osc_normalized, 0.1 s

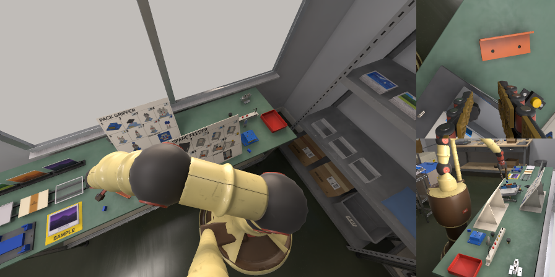R 254 584 141, 13 9 -99, 58 80 15, 35. Base. Camera 38 190 947, 47 -7 -88, -13 -99 1

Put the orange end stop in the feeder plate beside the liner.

[-0.012, 0.034, -0.007, -0.002, 0.000, 0.113, 0.47, 0.000, 0.000, 0.000]
